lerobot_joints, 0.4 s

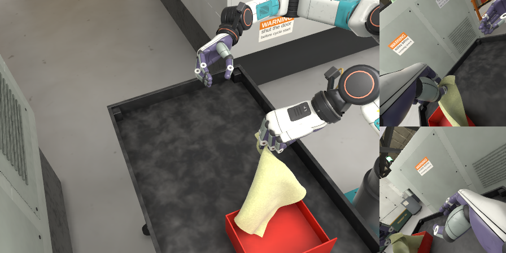R joints 53 73 -33 112 104 -31 61, 569 -217 1089, 17 95 -26, 98 -17 0, 33, tips 15 24 122, 21 72 123, 4 72 123, -13 72 119, -28 74 108. L joints 101 36 -69 115 61 -85 57, 551 30 1078, 19 -6 -98, -93 31 -20, 0, tips 18 -54 119, 16 -69 123, 6 -37 83, -8 -29 64, -17 -31 57. Torso joints 304. Camera 853 438 1698, -19 -64 -74, -93 36 -8
{"right_j1.pos": 52.6, "right_j2.pos": 73.2, "right_j3.pos": -33.2, "right_j4.pos": 111.8, "right_j5.pos": 103.9, "right_j6.pos": -30.6, "right_j7.pos": 61.2, "right_grip.pos": 35, "right_thumb_x.pos": 15.5, "right_thumb_y.pos": 24.0, "right_thumb_z.pos": 121.8, "right_index_x.pos": 20.8, "right_index_y.pos": 71.7, "right_index_z.pos": 122.9, "right_middle_x.pos": 3.9, "right_middle_y.pos": 71.7, "right_middle_z.pos": 122.6, "right_ring_x.pos": -12.6, "right_ring_y.pos": 72.5, "right_ring_z.pos": 119.5, "right_little_x.pos": -27.7, "right_little_y.pos": 74.2, "right_little_z.pos": 107.7, "left_j1.pos": 100.9, "left_j2.pos": 36.4, "left_j3.pos": -68.6, "left_j4.pos": 114.9, "left_j5.pos": 61.3, "left_j6.pos": -84.6, "left_j7.pos": 57.3, "left_grip.pos": 0, "left_thumb_x.pos": 18.5, "left_thumb_y.pos": -54.2, "left_thumb_z.pos": 119.2, "left_index_x.pos": 15.9, "left_index_y.pos": -68.9, "left_index_z.pos": 122.5, "left_middle_x.pos": 6.1, "left_middle_y.pos": -37.0, "left_middle_z.pos": 82.6, "left_ring_x.pos": -7.6, "left_ring_y.pos": -29.0, "left_ring_z.pos": 63.9, "left_little_x.pos": -17.1, "left_little_y.pos": -31.2, "left_little_z.pos": 56.5, "t1.pos": 304.0}

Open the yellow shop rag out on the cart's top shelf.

{"right_j1.pos": 52.6, "right_j2.pos": 73.2, "right_j3.pos": -33.2, "right_j4.pos": 111.9, "right_j5.pos": 103.9, "right_j6.pos": -30.6, "right_j7.pos": 61.3, "right_grip.pos": 35, "right_thumb_x.pos": 15.4, "right_thumb_y.pos": 23.0, "right_thumb_z.pos": 122.0, "right_index_x.pos": 20.8, "right_index_y.pos": 71.3, "right_index_z.pos": 123.0, "right_middle_x.pos": 3.9, "right_middle_y.pos": 71.9, "right_middle_z.pos": 122.7, "right_ring_x.pos": -12.6, "right_ring_y.pos": 72.4, "right_ring_z.pos": 119.5, "right_little_x.pos": -27.7, "right_little_y.pos": 74.2, "right_little_z.pos": 108.0, "left_j1.pos": 107.2, "left_j2.pos": 25.8, "left_j3.pos": -69.1, "left_j4.pos": 110.7, "left_j5.pos": 54.3, "left_j6.pos": -88.0, "left_j7.pos": 64.9, "left_grip.pos": 0, "left_thumb_x.pos": 17.3, "left_thumb_y.pos": -65.7, "left_thumb_z.pos": 113.3, "left_index_x.pos": 17.3, "left_index_y.pos": -56.5, "left_index_z.pos": 119.9, "left_middle_x.pos": 6.1, "left_middle_y.pos": -35.0, "left_middle_z.pos": 79.4, "left_ring_x.pos": -7.8, "left_ring_y.pos": -29.2, "left_ring_z.pos": 62.6, "left_little_x.pos": -16.6, "left_little_y.pos": -31.2, "left_little_z.pos": 57.3, "t1.pos": 303.8}
